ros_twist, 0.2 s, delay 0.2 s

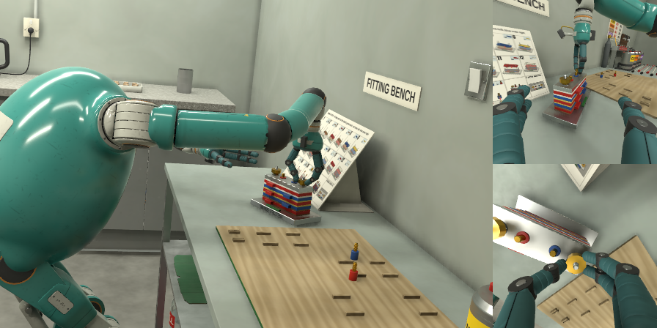R 636 -205 128, 0 0 -100, 53 -85 0, 21, tips 0 -20 145, 12 19 146, -12 18 146. L 556 10 129, 42 -90 -9, -91 -42 0, 126, tips 0 75 145, 12 -74 147, -12 -74 147. Base. Camera -487 -1551 583, 55 80 -24, 84 -54 11

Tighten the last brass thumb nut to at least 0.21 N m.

right_twist: {linear: {x: 0.001, y: 0.001, z: 0.002}, angular: {x: 0.00, y: 0.00, z: 0.00}}
right_gripper: {position: 0.026}
right_thumb: {thumb_x: 0.000, thumb_y: -0.019, thumb_z: 0.002}
right_index: {index_x: 0.000, index_y: 0.022, index_z: 0.001}
right_middle: {middle_x: 0.000, middle_y: 0.022, middle_z: 0.001}
left_twist: {linear: {x: 0.000, y: 0.000, z: 0.000}, angular: {x: 0.00, y: 0.00, z: 0.00}}
left_gripper: {position: 0.126}
left_thumb: {thumb_x: 0.000, thumb_y: 0.000, thumb_z: 0.000}
left_index: {index_x: 0.000, index_y: 0.000, index_z: 0.000}
left_middle: {middle_x: 0.000, middle_y: 0.000, middle_z: 0.000}
cmd_vel: {linear: {x: 0.000, y: 0.000}, angular: {z: 0.00}}
